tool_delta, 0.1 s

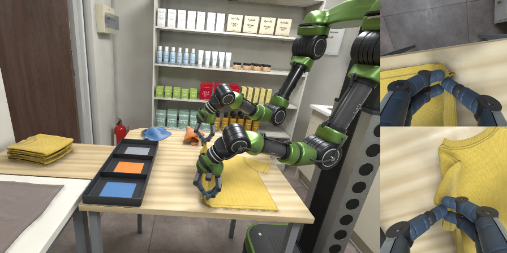R 97 415 981, 0 100 0, 99 0 -16, 0, tips 0 -3 141, 12 6 144, -12 6 144. L 96 487 666, 0 100 1, -97 0 23, 0, tips 0 6 143, 12 -7 144, -12 -6 144. Base. Camera 534, 3 34 94, 100 -8 0

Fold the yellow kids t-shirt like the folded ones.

R499493499500500500500t500514491i500487493m500486493 L501504499500500500500t500482489i500514493m500513493 B500500500
